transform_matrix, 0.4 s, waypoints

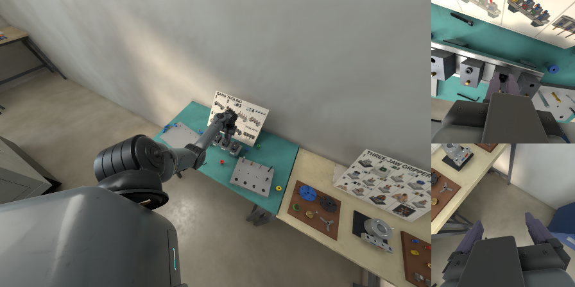R 531 -294 1105, 61 -11 -79, -4 -99 11, 94. L 410 643 980, 0 0 -100, 78 -63 0, 18. Base. Head 76 56. Camera 177 69 1800, 14 55 -83, 97 -24 0
right matrix: 0.793 -0.043 0.608 0.531 0.035 -0.993 -0.115 -0.294 0.608 0.112 -0.786 1.105; gripper: 0.094
left matrix: 0.629 0.777 0.003 0.410 0.777 -0.629 0.002 0.643 0.003 0.001 -1.000 0.980; gripper: 0.018
base: 0.000 0.000 0.000
head: 1.327 0.972

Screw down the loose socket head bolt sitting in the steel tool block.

right matrix: 0.802 -0.039 0.597 0.531 0.032 -0.994 -0.108 -0.294 0.597 0.106 -0.795 1.105
left matrix: 0.634 0.773 0.003 0.410 0.773 -0.634 0.004 0.642 0.005 -0.001 -1.000 0.980; gripper: 0.002
